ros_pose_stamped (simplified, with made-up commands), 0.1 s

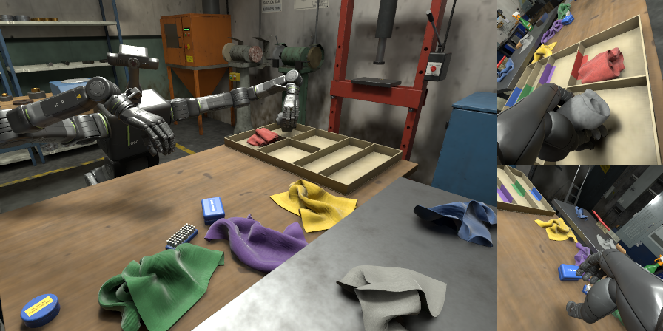R 629 -172 967, 24 11 -97, 88 40 26, 45, tips 15 17 124, 21 77 125, 4 77 125, -13 78 122, -28 79 110. L 532 550 867, 1 -3 -100, -50 87 -4, 22, tips 15 -29 125, 21 -67 126, 4 -65 125, -13 -61 122, -28 -63 109. Base. Camera 1356 -553 1272, -64 65 -42, 72 70 -2
right_pose: {position: {x: 0.6288, y: -0.1719, z: 0.9668}, orientation: {x: 0.535, y: 0.835, z: 0.111, w: 0.070}}
right_gripper: {position: 0.0453}
right_thumb: {thumb_x: 0.0146, thumb_y: 0.0166, thumb_z: 0.1244}
right_index: {index_x: 0.0213, index_y: 0.0772, index_z: 0.1255}
right_middle: {middle_x: 0.0036, middle_y: 0.0767, middle_z: 0.1253}
right_ring: {ring_x: -0.0127, ring_y: 0.0775, ring_z: 0.1217}
right_little: {little_x: -0.0276, little_y: 0.0791, little_z: 0.1096}
left_pose: {position: {x: 0.5317, y: 0.5504, z: 0.8672}, orientation: {x: -0.258, y: 0.966, z: -0.018, w: 0.002}}
left_gripper: {position: 0.0218}
left_thumb: {thumb_x: 0.0152, thumb_y: -0.0291, thumb_z: 0.1246}
left_index: {index_x: 0.0207, index_y: -0.0671, index_z: 0.1256}
left_middle: {middle_x: 0.0038, middle_y: -0.0647, middle_z: 0.1251}
left_ring: {ring_x: -0.0128, ring_y: -0.0614, ring_z: 0.1221}
left_little: {little_x: -0.0277, little_y: -0.0627, little_z: 0.1093}
base: {forward: 0.0000, left: 0.0000, turn_left: 0.000}

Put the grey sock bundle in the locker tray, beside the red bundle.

right_pose: {position: {x: 0.6288, y: -0.1718, z: 0.9668}, orientation: {x: 0.535, y: 0.835, z: 0.112, w: 0.070}}
right_gripper: {position: 0.0451}
right_thumb: {thumb_x: 0.0147, thumb_y: 0.0173, thumb_z: 0.1244}
right_index: {index_x: 0.0213, index_y: 0.0774, index_z: 0.1255}
right_middle: {middle_x: 0.0037, middle_y: 0.0767, middle_z: 0.1252}
right_ring: {ring_x: -0.0126, ring_y: 0.0777, ring_z: 0.1217}
right_little: {little_x: -0.0275, little_y: 0.0793, little_z: 0.1095}
left_pose: {position: {x: 0.5324, y: 0.5482, z: 0.8606}, orientation: {x: -0.258, y: 0.966, z: -0.018, w: 0.002}}
left_gripper: {position: 0.0197}
left_thumb: {thumb_x: 0.0151, thumb_y: -0.0310, thumb_z: 0.1242}
left_index: {index_x: 0.0206, index_y: -0.0667, index_z: 0.1255}
left_middle: {middle_x: 0.0038, middle_y: -0.0636, middle_z: 0.1248}
left_ring: {ring_x: -0.0127, ring_y: -0.0615, ring_z: 0.1220}
left_little: {little_x: -0.0276, little_y: -0.0626, little_z: 0.1093}
